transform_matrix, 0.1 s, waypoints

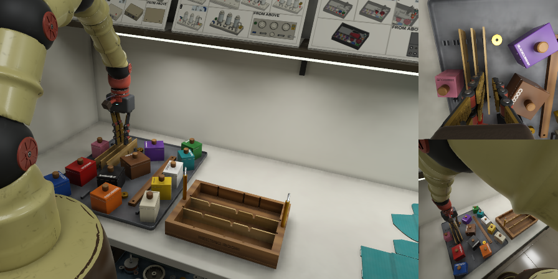R 539 468 956, -1 0 -100, 44 -90 0, 15. Base. Camera -55 -549 1545, 65 61 -45, 71 -70 6
matrix: 0.900 0.435 -0.009 0.539 0.435 -0.900 -0.001 0.468 -0.008 -0.003 -1.000 0.956; gripper: 0.015
base: 0.000 0.000 0.000

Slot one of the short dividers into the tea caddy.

matrix: 0.898 0.441 -0.003 0.543 0.441 -0.897 0.007 0.473 0.000 -0.008 -1.000 0.938
